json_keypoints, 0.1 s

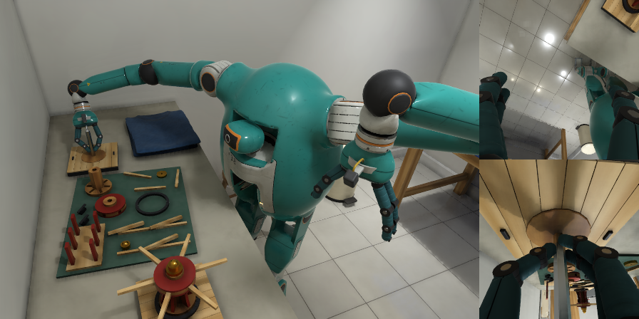R 307 -647 57, 21 49 -85, -91 41 1, 4, tips 0 -12 145, 12 7 146, -12 11 147. L 271 368 367, 0 0 -100, 0 -100 0, 126, tips 0 75 145, 12 -74 147, -12 -74 147. Base. Camera 769 502 792, -63 -53 -57, -66 75 4
{"right": {"points": [282.2, -706.1, 158.3, 318.5, -652.1, 56.7, 296.5, -642.1, 57.1], "thumb": [0.0, -12.0, 144.7], "index": [11.5, 7.0, 146.5], "middle": [-11.5, 11.5, 146.5]}, "left": {"points": [271.1, 367.7, 486.7, 271.3, 294.6, 366.7, 271.1, 440.7, 366.7], "thumb": [0.0, 75.1, 145.4], "index": [11.5, -74.0, 146.6], "middle": [-11.5, -74.0, 146.6]}, "base": [0.0, 0.0, 0.000]}

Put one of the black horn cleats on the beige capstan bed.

{"right": {"points": [278.4, -703.7, 159.1, 312.7, -648.5, 57.8, 294.4, -640.2, 58.1], "thumb": [0.0, 13.5, 130.2], "index": [11.5, -14.0, 134.5], "middle": [-11.5, -11.6, 135.5]}, "left": {"points": [271.1, 368.2, 486.7, 271.4, 295.0, 366.7, 271.2, 441.1, 366.6]}, "base": [0.0, 0.2, 0.000]}
